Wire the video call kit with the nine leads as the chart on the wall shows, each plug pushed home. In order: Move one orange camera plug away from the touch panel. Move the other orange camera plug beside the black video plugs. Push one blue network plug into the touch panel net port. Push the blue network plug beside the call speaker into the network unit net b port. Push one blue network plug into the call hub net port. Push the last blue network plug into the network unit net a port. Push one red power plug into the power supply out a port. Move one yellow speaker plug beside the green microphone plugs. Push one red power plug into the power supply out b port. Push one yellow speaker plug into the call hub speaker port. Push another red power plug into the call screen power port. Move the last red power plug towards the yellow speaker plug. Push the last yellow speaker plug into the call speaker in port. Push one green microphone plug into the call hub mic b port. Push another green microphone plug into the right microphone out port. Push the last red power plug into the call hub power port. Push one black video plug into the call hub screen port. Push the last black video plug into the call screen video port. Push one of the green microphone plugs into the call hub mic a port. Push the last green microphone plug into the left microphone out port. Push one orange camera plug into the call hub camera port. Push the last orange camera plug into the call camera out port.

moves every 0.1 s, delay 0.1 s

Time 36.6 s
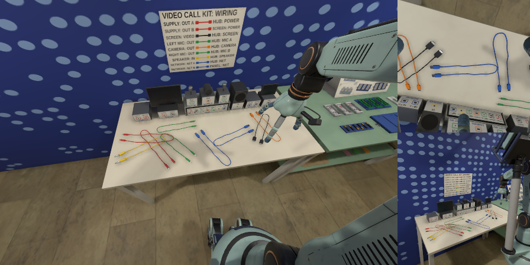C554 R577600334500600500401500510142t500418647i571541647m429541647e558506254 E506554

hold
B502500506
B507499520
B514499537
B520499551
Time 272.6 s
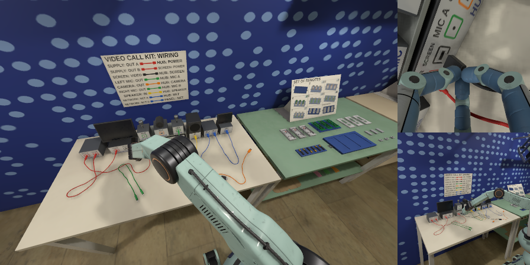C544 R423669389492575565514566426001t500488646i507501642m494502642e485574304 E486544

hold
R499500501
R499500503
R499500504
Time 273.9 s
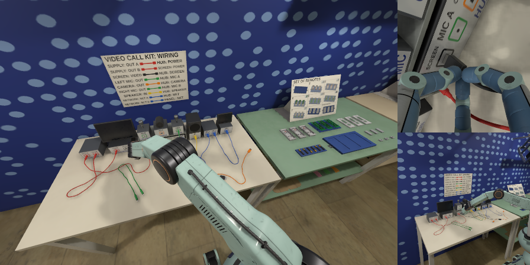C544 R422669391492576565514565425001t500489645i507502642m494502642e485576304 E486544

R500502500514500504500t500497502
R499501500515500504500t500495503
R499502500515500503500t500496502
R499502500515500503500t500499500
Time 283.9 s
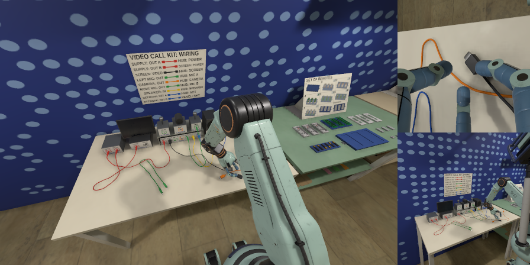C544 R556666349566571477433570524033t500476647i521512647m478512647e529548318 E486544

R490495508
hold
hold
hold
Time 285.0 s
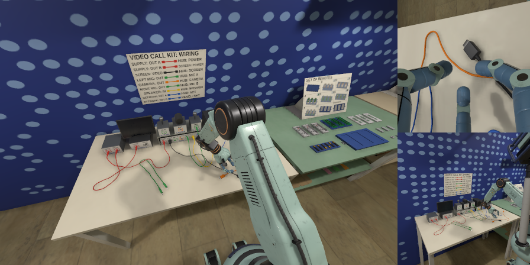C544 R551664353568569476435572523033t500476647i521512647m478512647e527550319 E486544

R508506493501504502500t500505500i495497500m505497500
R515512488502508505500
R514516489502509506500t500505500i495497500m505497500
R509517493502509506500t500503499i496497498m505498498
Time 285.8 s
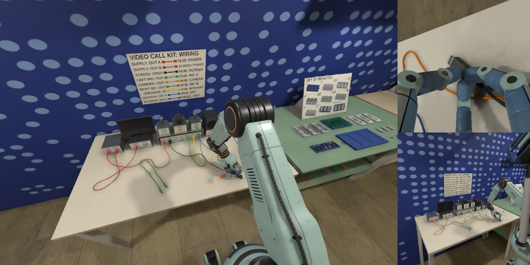C544 R557675348553578468433562541005t500487644i508505643m492505643e534552322 E486544

R500504500t500500501i499500501m500500501
R501503499t500505498i493497496m506498497
Rt500498502i505503503m495503503
Ri507505504m494505504
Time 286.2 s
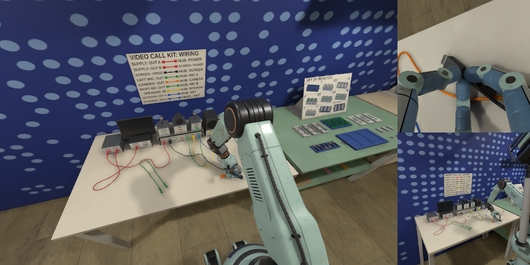C544 R557677348552579468433562542004t500489644i508504643m491504643e534554323 E486544

Rt500497504i489495495m511495495
Ri485493490m515493490
Rt500502500
Rt500504498i488496492m512496492
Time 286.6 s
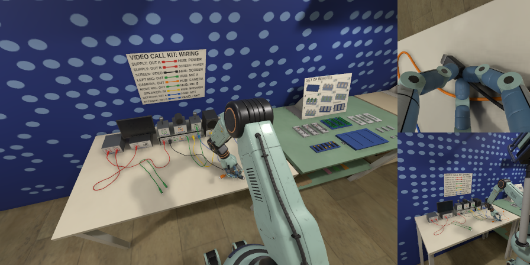C544 R557677348552579468433562542005t500484648i508502643m492502643e534553323 E486544

R500500500t500507496m511498493
Rt500509495
Rt500511494i489497494
hold
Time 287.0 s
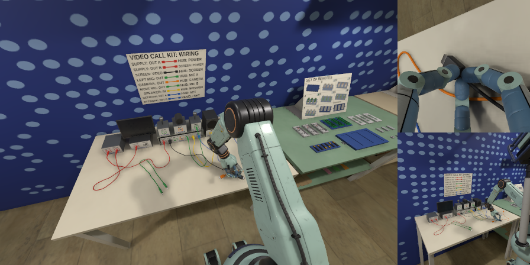C544 R557677348553579468433562541004t500486646i507502643m492502643e534553323 E486544

hold
hold
R500495500
R500488500
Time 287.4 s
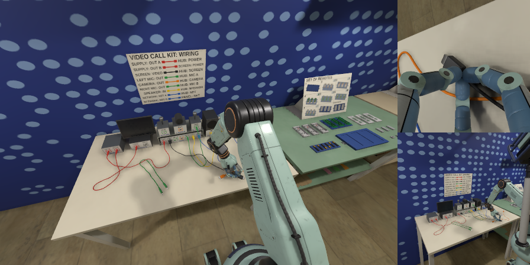C544 R557676348553579468433562541002t500489644i507503643m492503643e534553323 E486544

R500478500
R500473500t500495503
R500482500
R500494500
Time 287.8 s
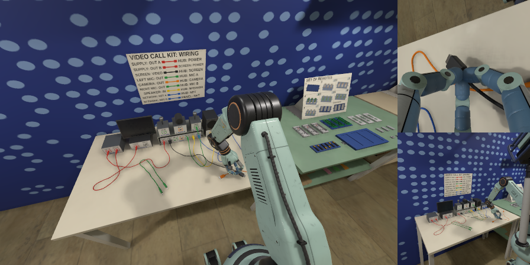C544 R557667348552579468433561542001t500489645i507502643m492502642e535547319 E486544

Rt500497502
Rt500497502i490498494
Rm510499494
R499499500500499500500
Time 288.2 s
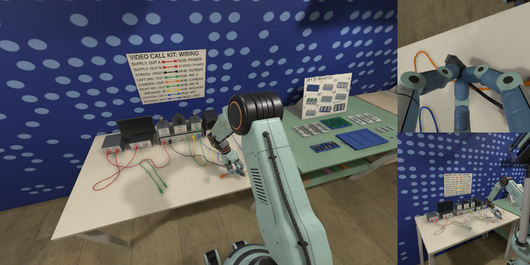C544 R557667348552579468433561542004t500485648i507502643m493501642e535546319 E486544

R490493499500495501500
R479486498500491502500
R464485498499484502500
R452488498498477503500
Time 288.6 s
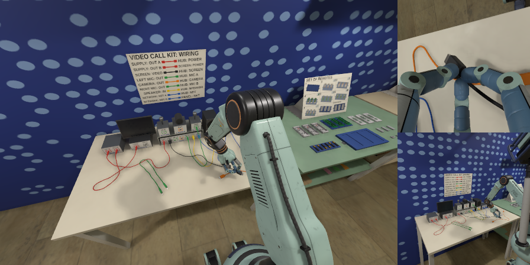C544 R550663347554580473428560534004t500484648i507501642m492501642e532543316 E486544

R444491498498472503500
R441491500497470504500
R440493501497468504500
R443495502498468503500
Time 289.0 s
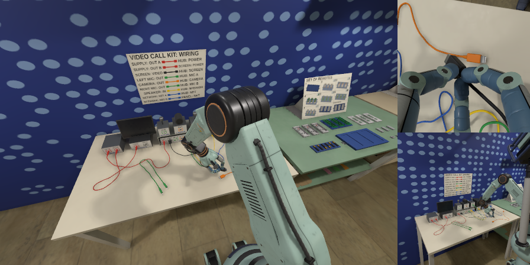C544 R526659348557582495418557498004t500484648i507502642m492501642e520539307 E486544

R442496504499467503500
R443496507499467503500
R443497511500468503500
R443498515501468502500
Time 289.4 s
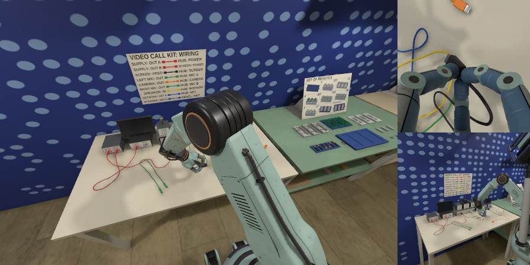C544 R500657351550584520427554457004t500484648i507502642m493501641e510537299 E486544

R443499519502468501500
R442499523503468501500
R443500526505469501500
R442501527506470501500
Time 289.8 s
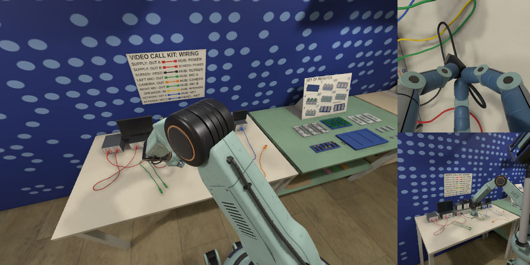C544 R474656360534584543455555430004t500484648i507502642m493501641e502541296 E486544

R442503525507472500500
R442506523507473499500
R439510520508473499500
R440513517509475499500
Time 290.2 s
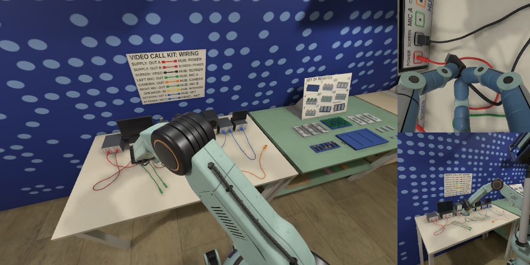C544 R448658371513578561488562422004t500484648i507502642m493501641e494549296 E486544

R441514513509478500500
R445515511508481501500
R454516514508486502500
R464517520508490503500
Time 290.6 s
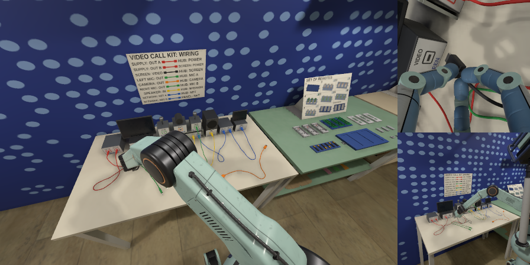C544 R422664376493571570512571430004t500484648i507502642m493501641e485562297 E486544

R477516525507495503500
R490513526505499504500
R498507517
R501503507
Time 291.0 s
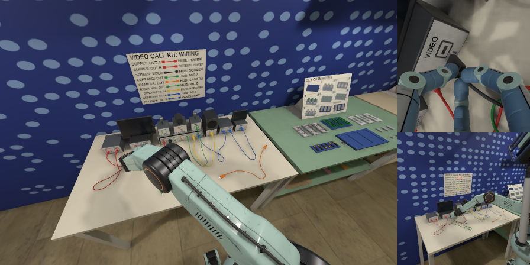C544 R413669385486564575513577437004t500484648i507502642m493501641e480577299 E486544

hold
hold
hold
hold
R501500502501500505500
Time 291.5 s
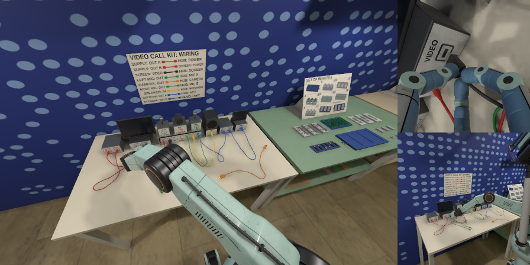C544 R413670386486564576513577437004t500484648i507502642m493501641e480578300 E486544

R501500504501500508500
R501500505501500506500
R500501504
R499501504
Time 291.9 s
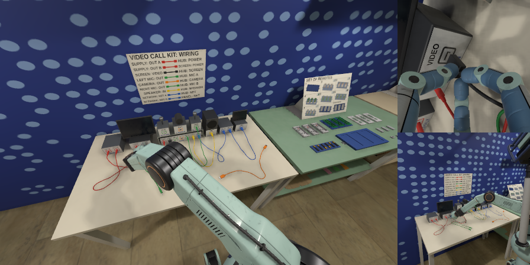C544 R413670388481562576507578438004t500484648i507502642m493501641e482577301 E486544

R499500504
hold
Rt500502499
hold
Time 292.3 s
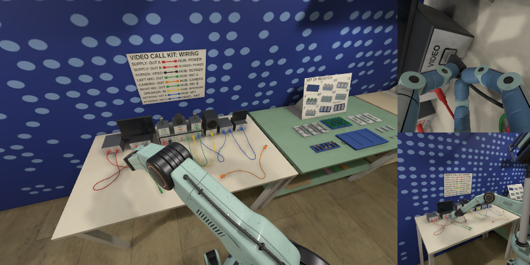C544 R413670389481561576506579438004t500484648i507502642m493501641e482578302 E486544

hold
R501501502506500502500
R501502502513500503500t500502499
R499503503516500504500t500501499
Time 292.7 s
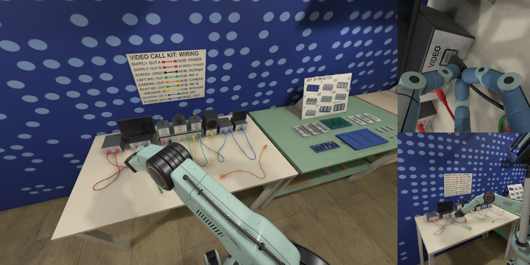C544 R413670389479556580505582443003t500486647i506503642m492502641e481579301 E486544

R499503504515500504500
R499501506510500503500
R499500509
R498499512
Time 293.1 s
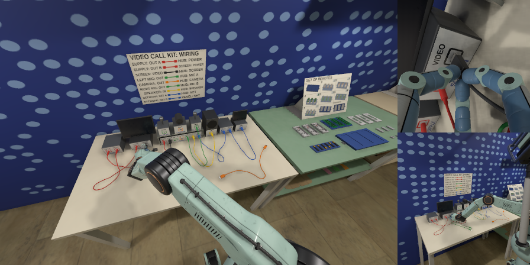C544 R412671389477541588502591458003t500487646i506503642m492503641e479584301 E486544

R499499515
R500498518
R500499519
R502499517
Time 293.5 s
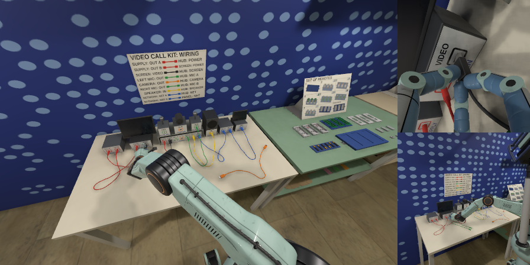C544 R411670391476541588502591458007t500487646i501508640m487503643e479586302 E486544

R504499514
R506499509
R507499504
R507500502
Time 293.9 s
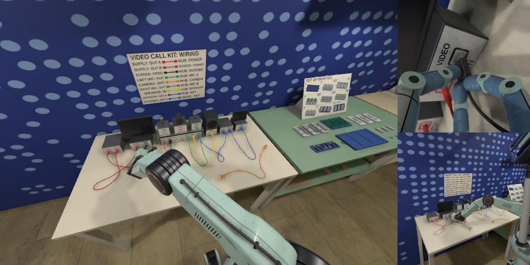C544 R411670391476541588502591458008t500487646i500509640m486503643e480586301 E486544

R506501501
hold
R503500504i494495496m515500494
hold
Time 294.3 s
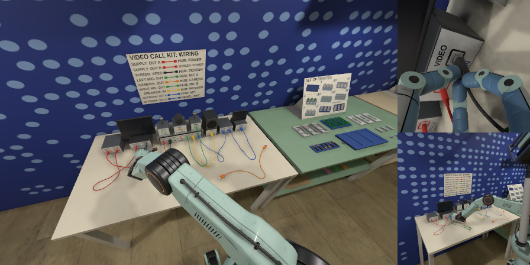C544 R412671390476541588501591458005t500487646i502505641m488501643e479584301 E486544

Ri492496495m514500494
hold
R502500502
R503500500
R503499501501497500500
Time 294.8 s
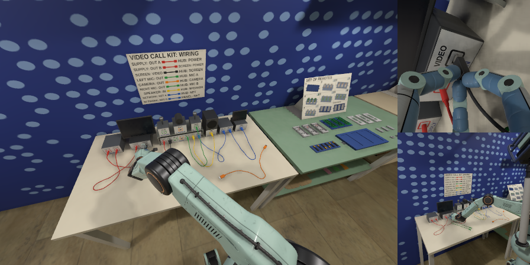C544 R412670389477541588501591458005t500487646i503505641m488501643e479584301 E486544

R502499501500493500500
hold
R501501500500498500500
hold
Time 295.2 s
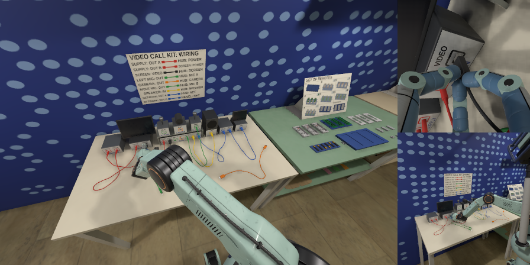C544 R413670389471541587504591459004t500487646i503505641m488501643e481582302 E486544

hold
R500499499
R500499497
R501499498498495501500
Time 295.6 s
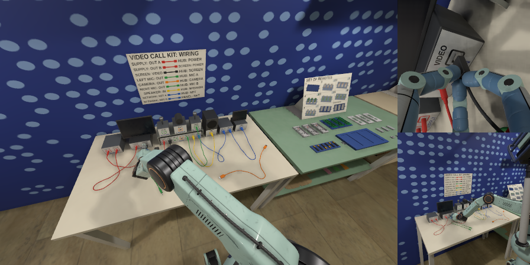C544 R413670389471540587504591459004t500487646i503505641m489500643e481582302 E486544

R503499500495490502500
R504498502494488503500
R504498502495488503500
R502499501496493502500
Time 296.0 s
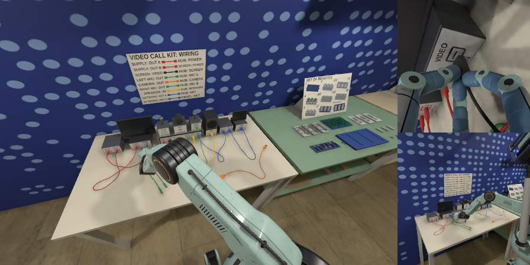C544 R414670389458544579507589454004t500487646i503505641m489500643e485577305 E486544

R501500500498497501500
hold
hold
R500499501498498500500
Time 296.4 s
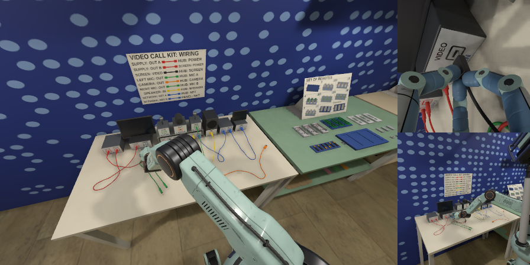C544 R414670389454546576508587452004t500487646i503505641m489500643e487575306 E486544

R500499501497496500500
R501499502498497500500
R500500502499498500500
R499499504
